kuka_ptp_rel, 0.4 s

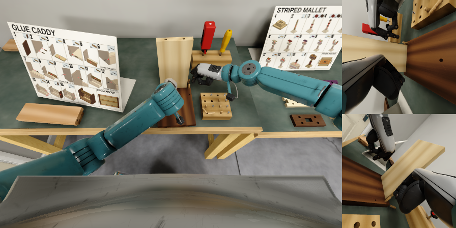R joints 61 42 -82 82 124 -18 -66, 547 -102 882, 24 37 -90, 43 79 44, 0, tips 21 45 80, 18 48 124, 6 44 75. L joints 30 4 -55 101 -20 -90 13, 475 43 884, 25 48 -84, -89 46 0, 0, tips 21 -44 80, 18 -45 123, 6 -44 74. Torso joints 347. Base. Head 0 62. Camera 119 0 1384, 47 0 -88, 0 -100 0

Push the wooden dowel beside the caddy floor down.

R: PTP_REL {A1 9.20, A2 -2.11, A3 -15.11, A4 0.58, A5 -2.04, A6 11.89, A7 18.50}
